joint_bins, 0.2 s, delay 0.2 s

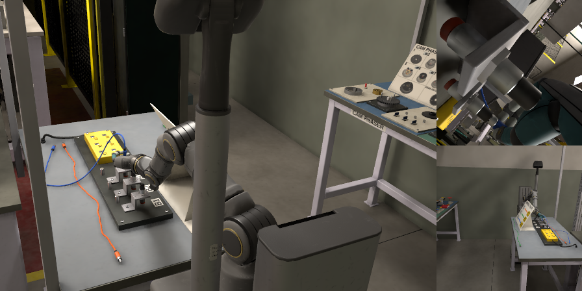R joints -17 55 -15 85 -18 -47 -62, 727 94 994, 95 -29 -12, 29 96 0, 7, tips 12 27 105, 18 47 105, 3 47 105. Torso joints 588. Base. Camera -624 437 1702, 80 -41 -43, -44 -90 5

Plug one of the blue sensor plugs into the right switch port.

128 128 128 128 128 128 128 66 129 124 128 128 134 128 128 133 128 128 128 128 128
